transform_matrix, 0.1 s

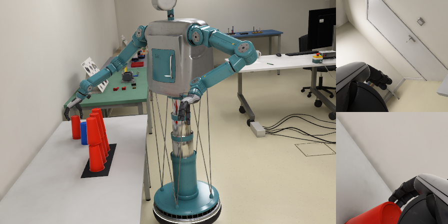R 468 -515 140, 0 0 -100, 90 -44 0, 63, tips 15 7 125, 21 87 126, 4 84 126. L 401 435 293, 45 21 -87, -78 -37 -50, 96, tips 15 12 123, 21 -106 124, 4 -106 125. Base. Camera 1474 1516 826, -64 -71 -30, -72 69 -7
right matrix: 0.438 0.899 -0.002 0.468 0.899 -0.438 -0.001 -0.515 -0.002 -0.002 -1.000 0.140; gripper: 0.063; thumb: 0.015 0.007 0.125; index: 0.021 0.087 0.126; middle: 0.004 0.084 0.126
left matrix: 0.422 -0.785 0.454 0.401 -0.906 -0.365 0.212 0.435 -0.001 -0.501 -0.866 0.293; gripper: 0.096; thumb: 0.015 0.012 0.123; index: 0.021 -0.106 0.124; middle: 0.004 -0.106 0.125
base: 0.000 0.000 0.000

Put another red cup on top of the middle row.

right matrix: 0.438 0.899 0.000 0.468 0.899 -0.438 -0.004 -0.515 -0.003 0.001 -1.000 0.127; gripper: 0.057; thumb: 0.015 0.010 0.125; index: 0.021 0.085 0.126; middle: 0.004 0.079 0.126
left matrix: 0.422 -0.785 0.454 0.401 -0.906 -0.365 0.212 0.435 -0.001 -0.501 -0.865 0.293
